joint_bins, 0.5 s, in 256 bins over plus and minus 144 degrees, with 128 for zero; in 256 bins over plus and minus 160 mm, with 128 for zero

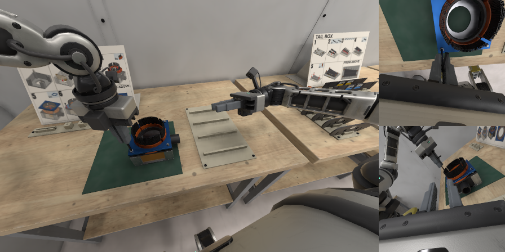R joints 47 85 -65 106 -3 63 -82, 377 -232 167, 11 99 -4, 90 -12 -42, 22. L joints 128 19 -120 107 -58 67 43, 383 50 138, 0 0 -100, -48 -88 0, 5. Torso joints 429. Base. Head -22 45. Camera 115 -31 402, 65 -27 -71, -38 -93 0

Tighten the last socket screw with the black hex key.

128 128 128 128 128 128 128 50 129 128 128 128 129 129 129 0 128 128 128 128 128 128
